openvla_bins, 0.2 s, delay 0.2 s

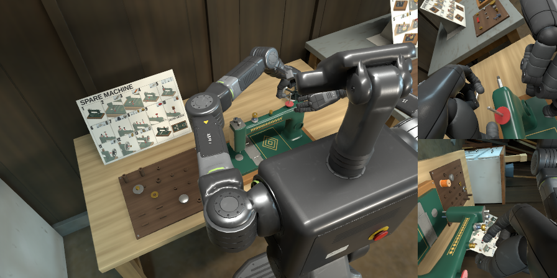R 321 -110 1073, -48 11 87, -79 37 -48, 10, tips 15 29 124, 15 64 125, 6 43 75, -10 40 66, -22 39 59. L 302 -166 1127, 17 69 71, -84 47 -26, 31, tips 15 -15 107, 16 -78 108, 6 -44 74, -10 -40 66, -21 -39 59. Base. Camera 1036, -8 -66 -75

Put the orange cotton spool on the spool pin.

127 128 128 128 128 128 27 128 128 128 128 128 128 128 128 128 128 128 128 128 128 128 104 137 118 129 122 126 81 128 128 128 128 128 128 128 128 128 128 128 128 128 128 128 128 128 128
